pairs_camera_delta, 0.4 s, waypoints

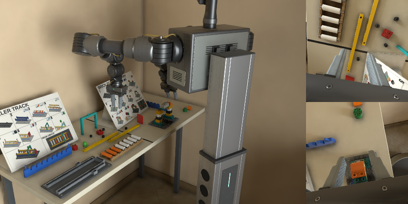R 129 -37 2042, 23 70 67, 83 21 -51, 46. L -207 19 1739, -2 93 36, -82 -22 53, 41. Base. Camera 855, 2 -93 -36

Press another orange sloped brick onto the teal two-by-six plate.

R: position x=+100 y=+17 z=+136 rotation rx=-7.7 ry=-0.9 rz=+4.8 | L: position x=+1 y=-1 z=+1 rotation rx=-0.1 ry=+0.0 rz=+0.1 | base forward=+0 left=+0 turn_left=+0.0
